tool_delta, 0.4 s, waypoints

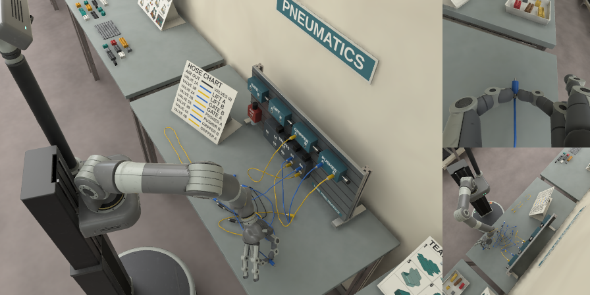R 153 1463 650, 40 69 -60, -74 -14 -66, 6, tips 0 -17 159, 30 102 173, 0 12 160, -30 106 170. Base. Camera 1515, -2 76 64, 100 2 0

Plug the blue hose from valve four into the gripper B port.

R505500497500500500494t500511493i500497502m500484490r500488506 B500500500
